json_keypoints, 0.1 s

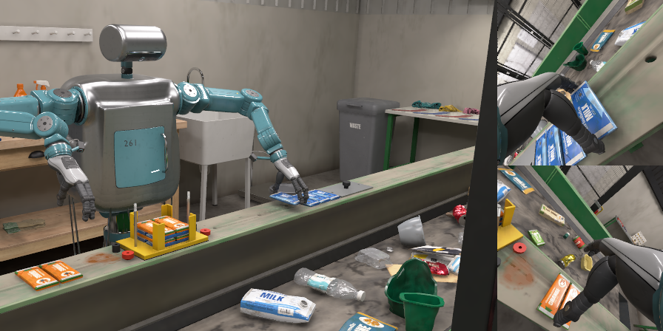R 432 -406 151, 2 -9 -100, 100 0 2, 96, tips 15 -26 115, 21 120 115, 4 120 117. L 434 416 33, 2 8 -100, -100 2 -2, 96, tips 15 20 119, 21 -111 122, 4 -110 123. Base. Camera 1644 -1040 593, -68 70 -23, 71 70 3
{"right": {"points": [429.9, -395.8, 270.7, 373.9, -406.4, 150.2, 489.9, -406.5, 152.2], "thumb": [15.3, -26.5, 114.9], "index": [21.4, 119.6, 115.3], "middle": [3.8, 120.3, 116.7]}, "left": {"points": [431.3, 405.4, 152.8, 375.9, 416.5, 32.1, 491.8, 414.6, 34.4], "thumb": [15.0, 19.6, 118.9], "index": [21.3, -110.9, 121.7], "middle": [4.1, -110.5, 122.7]}, "base": [0.0, 0.0, 0.000]}

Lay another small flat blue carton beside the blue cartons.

{"right": {"points": [430.4, -395.7, 270.6, 374.1, -406.6, 150.2, 490.1, -406.4, 151.9], "thumb": [14.6, -26.3, 115.1], "index": [21.3, 120.1, 115.5], "middle": [3.8, 120.4, 116.7]}, "left": {"points": [432.2, 421.5, 137.1, 376.9, 432.0, 16.4, 492.8, 432.0, 18.9], "thumb": [14.6, 16.2, 119.9], "index": [20.3, -104.9, 123.7], "middle": [4.1, -106.5, 123.7]}, "base": [-0.1, 0.1, 0.000]}
